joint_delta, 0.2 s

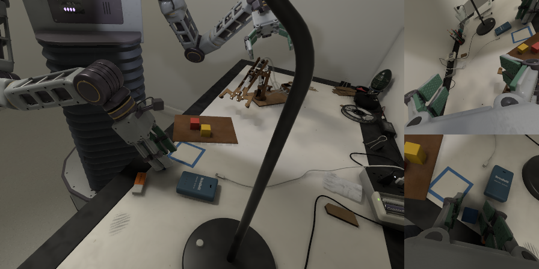R joints 36 6 -48 92 -141 76 -12, 568 148 781, 24 52 -82, 91 -42 0, 45. L joints -25 27 63 135 79 -81 132, 398 528 991, 83 -18 -52, -41 -83 -37, 112. Torso joints 255. Camera 977 71 1184, -72 32 -62, 33 94 9

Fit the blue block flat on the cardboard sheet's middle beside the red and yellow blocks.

R499498498494497493499500
